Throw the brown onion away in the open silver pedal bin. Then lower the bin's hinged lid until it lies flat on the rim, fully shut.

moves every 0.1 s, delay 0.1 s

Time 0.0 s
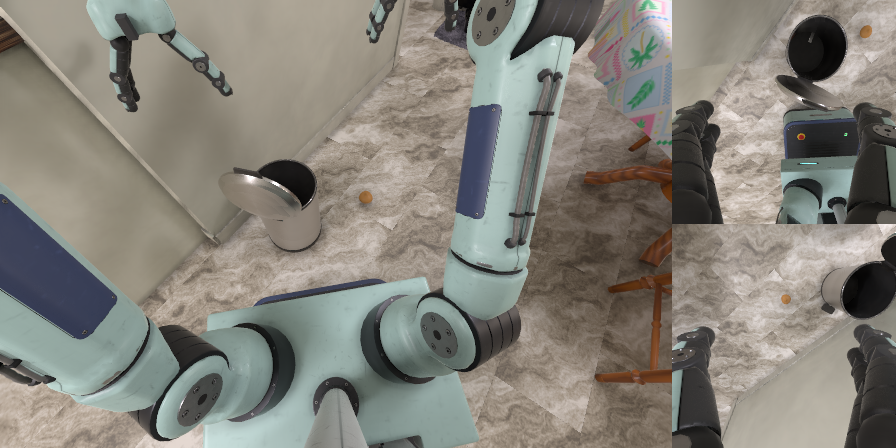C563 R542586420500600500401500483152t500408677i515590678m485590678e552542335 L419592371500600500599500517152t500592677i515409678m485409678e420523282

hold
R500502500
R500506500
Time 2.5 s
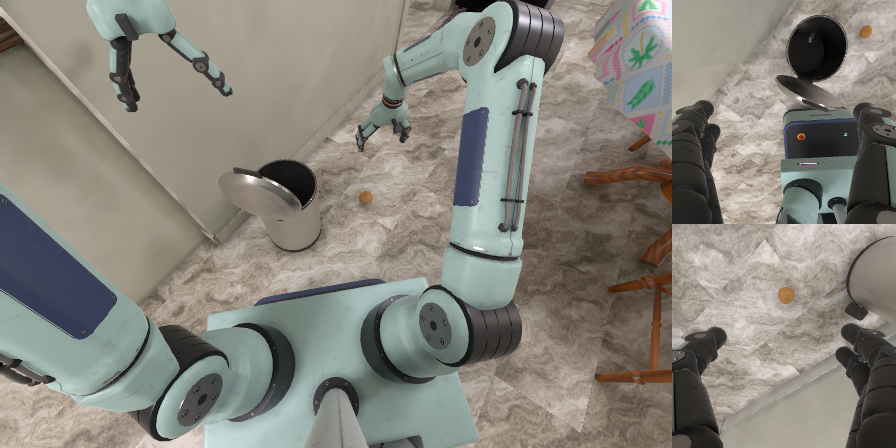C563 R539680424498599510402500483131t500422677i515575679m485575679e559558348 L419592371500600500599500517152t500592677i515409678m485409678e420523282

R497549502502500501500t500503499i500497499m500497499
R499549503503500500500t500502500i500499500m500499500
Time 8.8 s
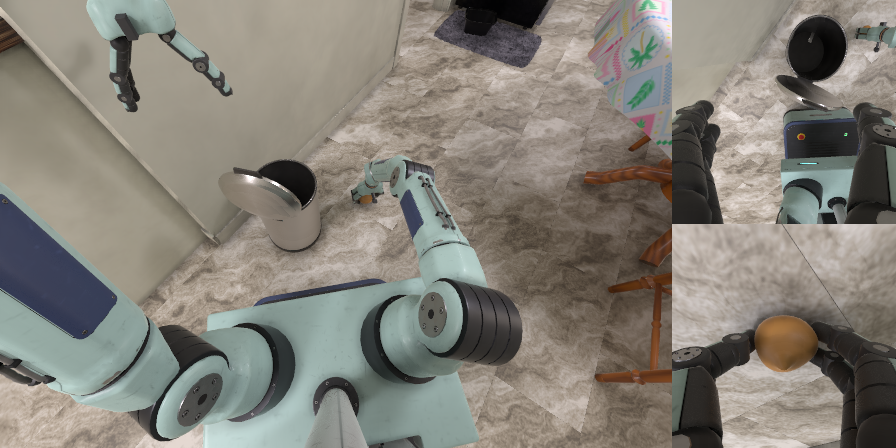C563 R535784433497598520402500482052t500462676i515537678m485536678e549651360 L419592371500600500599500517152t500592677i515409678m485409678e420523282

hold
R500497500
R500493500
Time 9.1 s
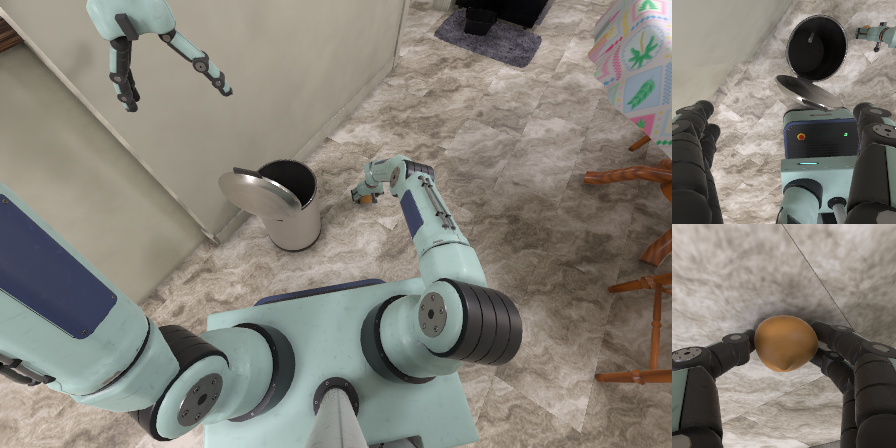C563 R535784433497598520402500482052t500462676i515537678m485536678e549651360 L419592371500600500599500517152t500592677i515409678m485409678e420523282

R500488500
R500484499
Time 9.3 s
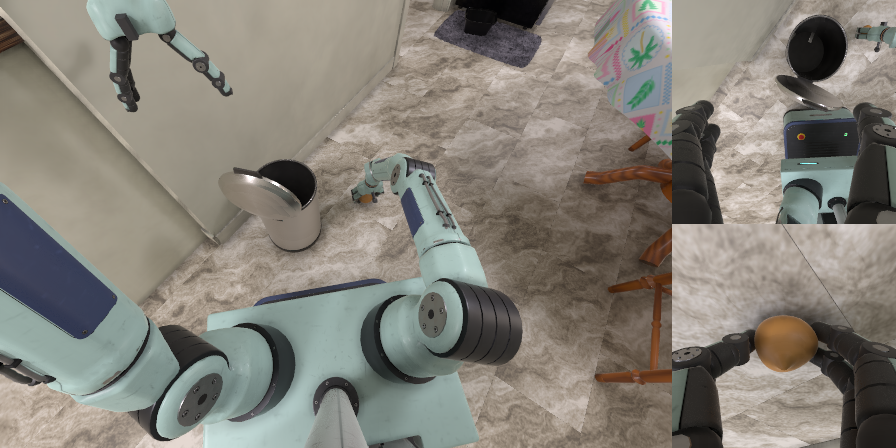C563 R535783433497598521402500482052t500462676i515537678m485536678e549649360 L419592371500600500599500517152t500592677i515409678m485409678e420523282

R500479499
R500474499e499467509
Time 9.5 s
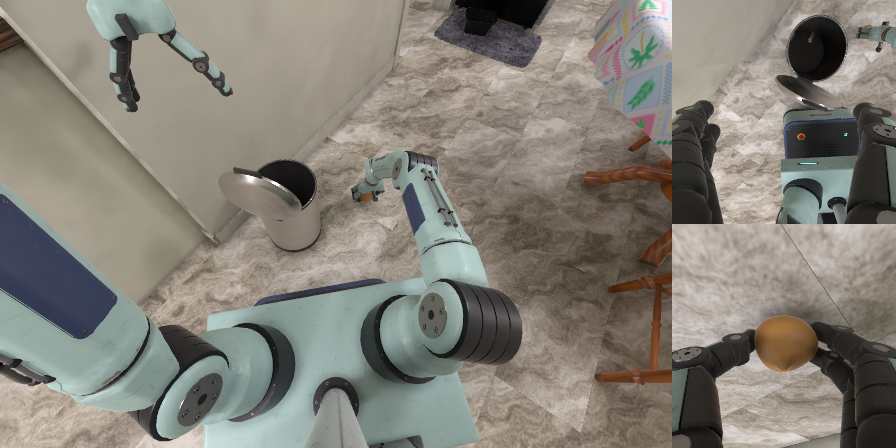C563 R535779433497598521402500482052t500462676i515537678m485536678e550645362 L419592371500600500599500517152t500592677i515409678m485409678e420523282

R499469499499499500500e499463508
R498464498
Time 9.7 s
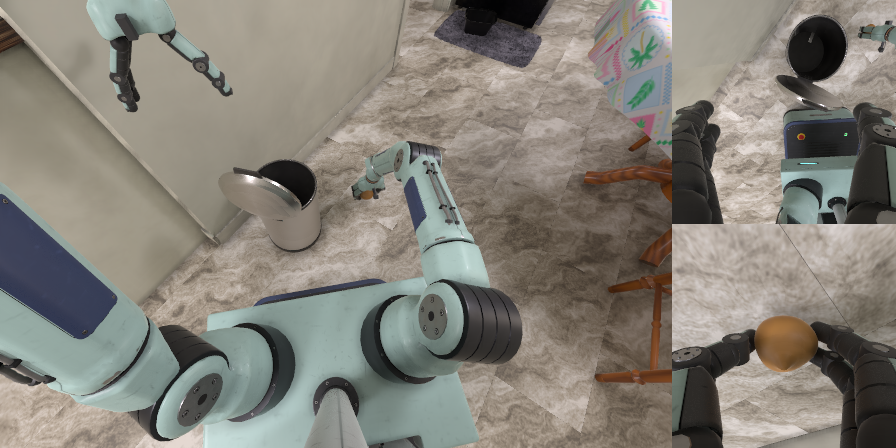C563 R535775433497598521402500482052t500462676i515537678m485536678e550638364 L419592371500600500599500517152t500592677i515409678m485409678e420523282

R497459498499498500500
R497455497498498499500
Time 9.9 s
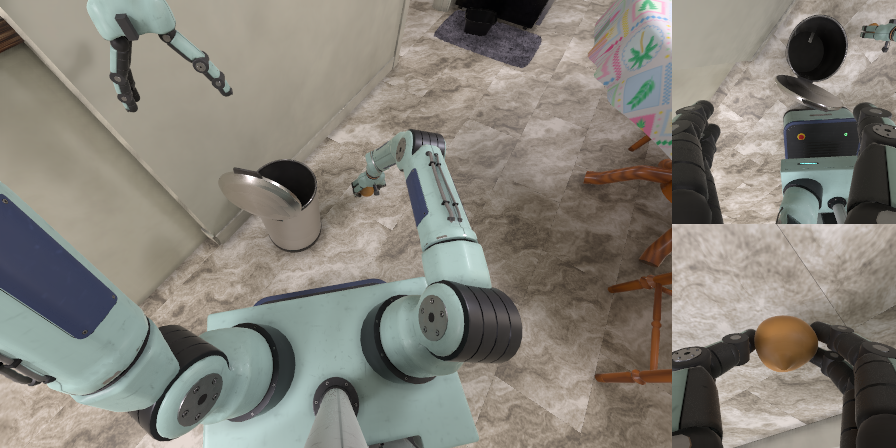C563 R535768433496598521402500482052t500462676i515537678m485536678e550630365 L419592371500600500599500517152t500592677i515409678m485409678e420523282

R496453497498498499500
R496453497498498499500
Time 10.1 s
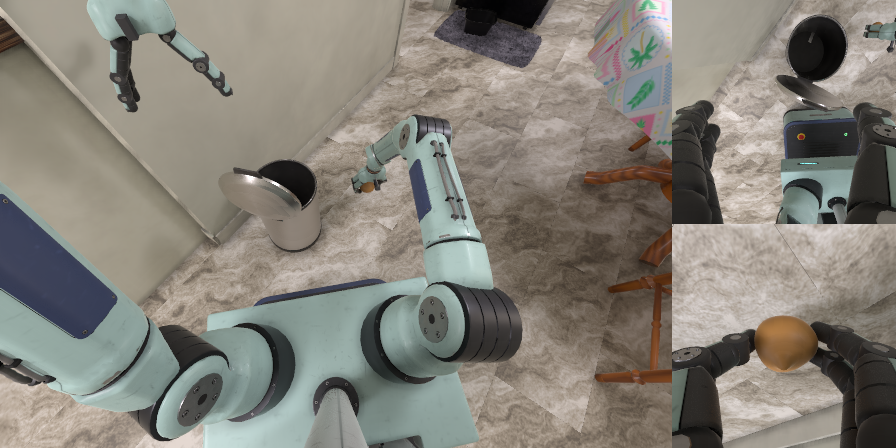C563 R534756432497598520402501480052t500462676i515537678m485536678e550620366 L419592371500600500599500517152t500592677i515409678m485409678e420523282

R494454497498497499500
R492455496498496499500
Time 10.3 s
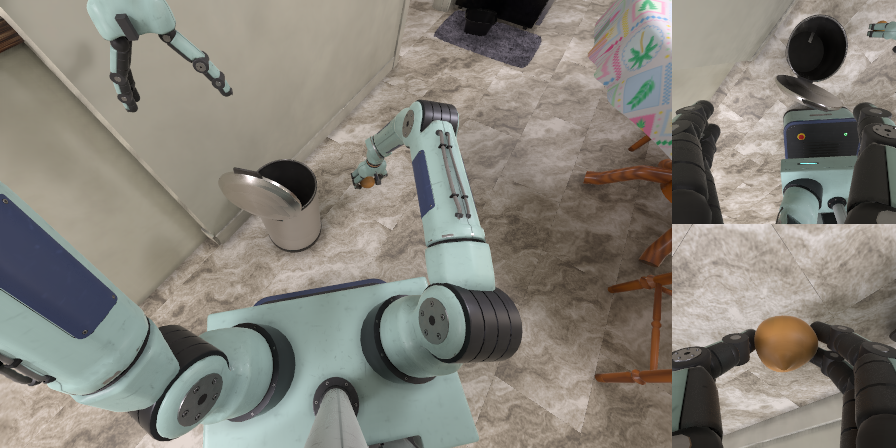C563 R533747431497598519402501478052t500462676i515537678m485536678e550610366 L419592371500600500599500517152t500592677i515409678m485409678e420523282

R489456495498496500500
R487458494498496499500
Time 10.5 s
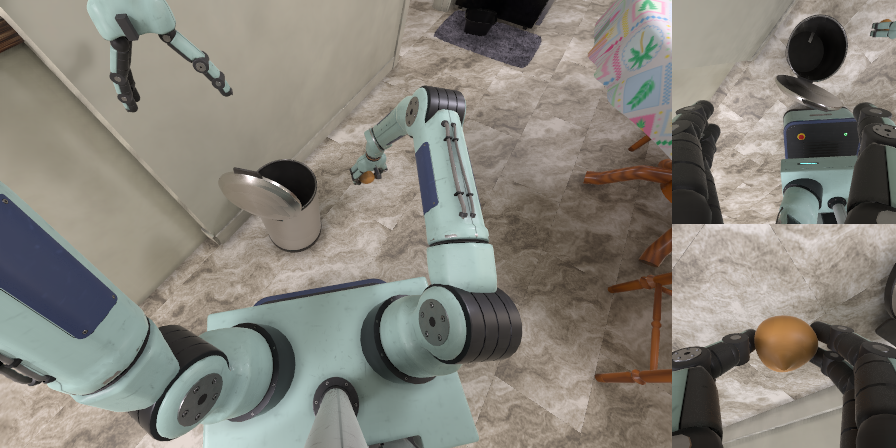C563 R532740431497598518403502476052t500462676i515537678m485536678e549601365 L419592371500600500599500517152t500592677i515409678m485409678e421523282

R486458494497496499500
R485458493497495499500
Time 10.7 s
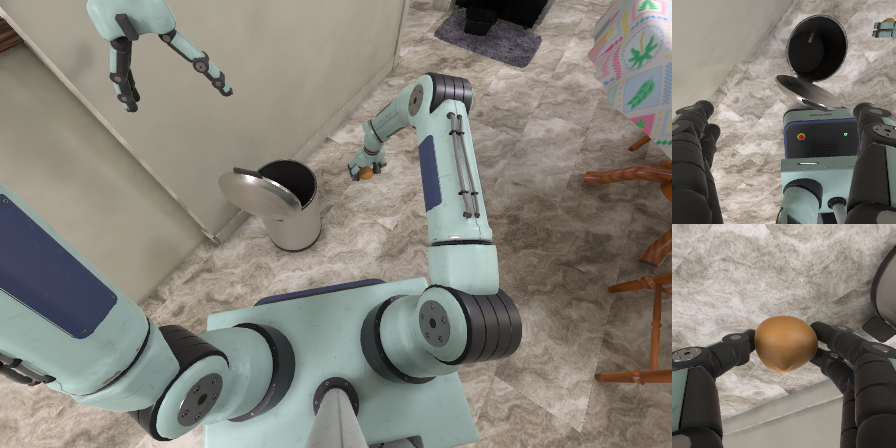C563 R529729429497599517404502472052t500462676i515537678m485536678e549593364 L419592371500600500599500517152t500592677i515409678m485409678e420523282

R485458492497495499500
R483458491497495499500
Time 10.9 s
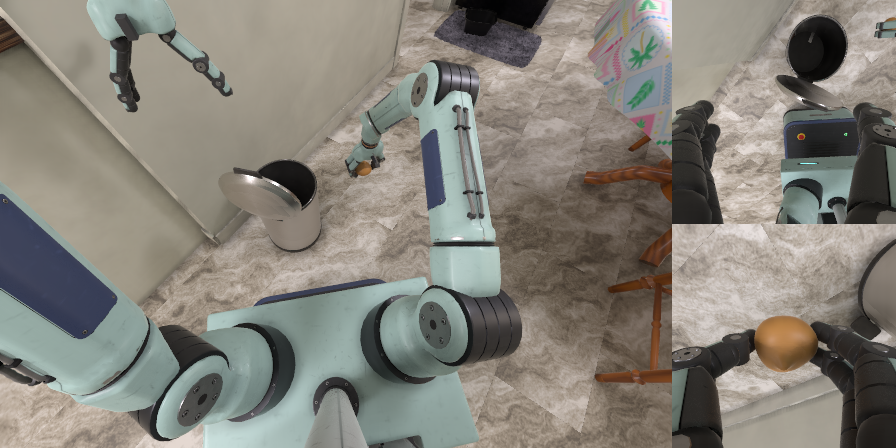C563 R526720427497599515405502469052t500462676i515537678m485536678e548586362 L419592371500600500599500517152t500592677i515409678m485409678e420523282

R482458492497495499500
R479459491497494499500
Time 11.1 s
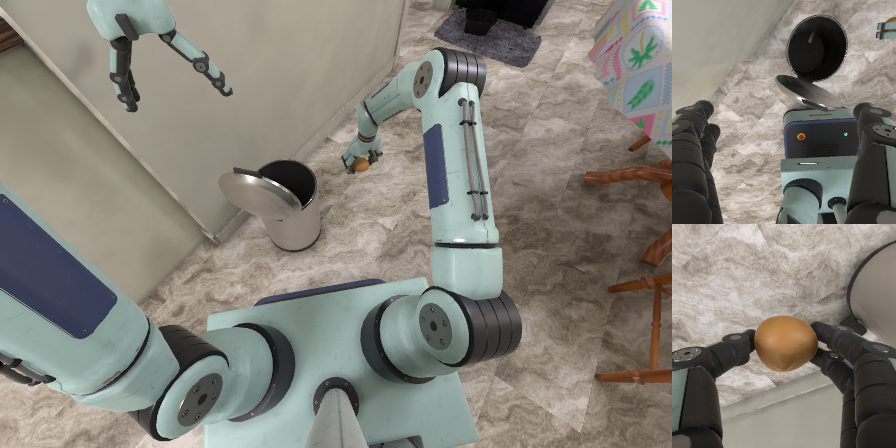C563 R523713426497599514406502467052t500462676i515537678m485536678e547580360 L419592371500600500599500517152t500592677i515409678m485409678e421523282

R474462489497494498500
R471466487497493498500
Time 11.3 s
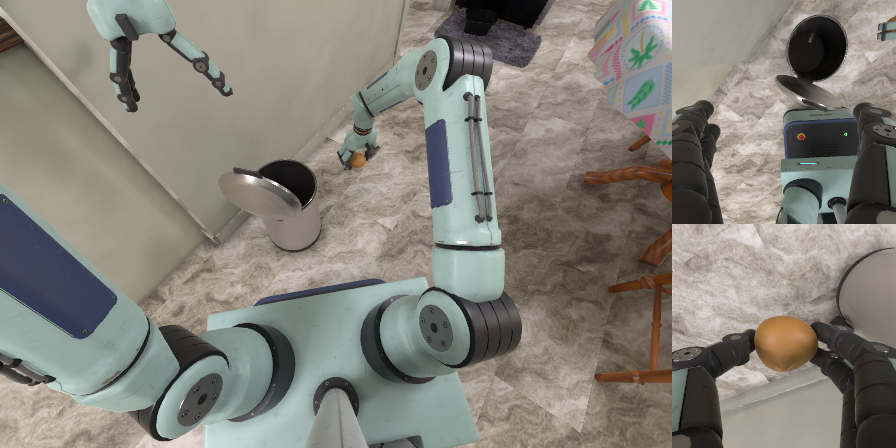C563 R517703423497599511408502461052t500462676i515537678m485536678e546574357 L419592371500600500599500517152t500592677i515409678m485409678e420523282

R468471487497494499500
R466474487498494499500
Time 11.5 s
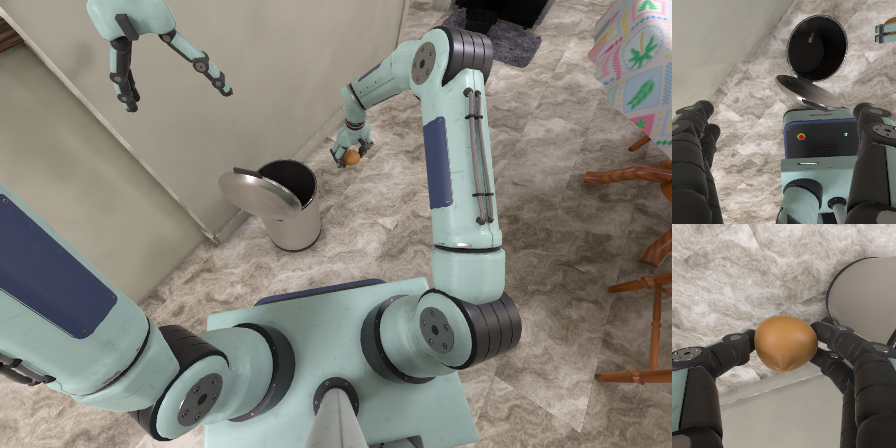C563 R511696420498600509410503457052t500462676i515537678m485536678e543569355 L419592371500600500599500517152t500592677i515409678m485409678e421523282

R462477485498495499500e478488490
R461479485498495499500e477490491
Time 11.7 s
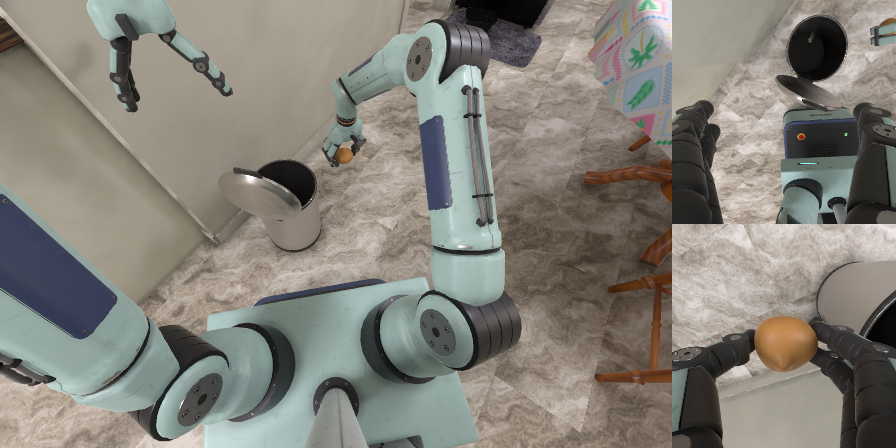C563 R504691418499600508412503453052t500462676i515537678m485536678e540566353 L419592371500600500599500517152t500592677i515409678m485409678e420523282

R461483485497495499500e478494493
R460486485497494500500e478497494
